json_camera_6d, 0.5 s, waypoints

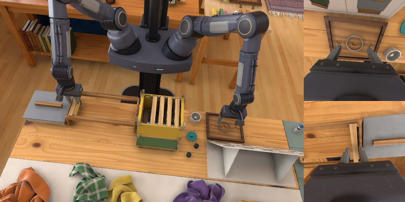R -389 1 1196, -6 57 82, -99 -11 0, 29. L 394 110 1249, -6 57 82, -99 -11 1, 82. Camera 1122, 6 -57 -82
{"right": {"position": [-0.389, 0.001, 1.196], "rotation": [-0.089, 0.816, -0.571, -0.994, -0.106, 0.004], "gripper": 0.029}, "left": {"position": [0.394, 0.110, 1.249], "rotation": [-0.094, 0.814, -0.573, -0.994, -0.110, 0.006], "gripper": 0.082}}

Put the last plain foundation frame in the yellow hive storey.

{"right": {"position": [-0.393, 0.007, 1.206], "rotation": [-0.089, 0.816, -0.571, -0.994, -0.106, 0.004], "gripper": 0.029}, "left": {"position": [0.394, 0.110, 1.249], "rotation": [-0.094, 0.814, -0.573, -0.994, -0.110, 0.006], "gripper": 0.082}}
